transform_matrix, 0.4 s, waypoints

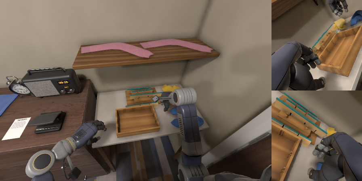R 509 -191 947, 0 0 -100, 100 0 0, 30, tips 15 24 124, 21 69 125, 4 70 125, -12 70 122, -28 72 109. L 369 150 937, 37 -29 -88, -70 54 -47, 29, tips 15 -25 124, 21 -69 125, 4 -69 125, -12 -70 122, -28 -72 109. Base. Head -3 44. Camera 114 -7 1473, 71 -4 -70, -5 -100 0
right matrix: 0.000 1.000 -0.003 0.509 1.000 0.000 0.003 -0.191 0.003 -0.003 -1.000 0.947; gripper: 0.030; thumb: 0.015 0.024 0.124; index: 0.021 0.069 0.125; middle: 0.004 0.070 0.125; ring: -0.012 0.070 0.122; little: -0.028 0.072 0.109
left matrix: -0.613 -0.696 0.373 0.369 -0.790 0.541 -0.290 0.150 0.000 -0.473 -0.881 0.937; gripper: 0.029; thumb: 0.015 -0.025 0.124; index: 0.021 -0.069 0.125; middle: 0.004 -0.069 0.125; ring: -0.012 -0.070 0.122; little: -0.028 -0.072 0.109
base: 0.000 0.000 0.000
head: -0.054 0.774

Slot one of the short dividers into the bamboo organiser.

right matrix: 0.000 1.000 -0.001 0.509 1.000 0.000 0.001 -0.191 0.001 -0.001 -1.000 0.947; gripper: 0.031; thumb: 0.015 0.024 0.125; index: 0.021 0.070 0.126
left matrix: -0.613 -0.696 0.374 0.369 -0.790 0.540 -0.291 0.151 0.001 -0.474 -0.880 0.937
base: 0.062 -0.044 0.114
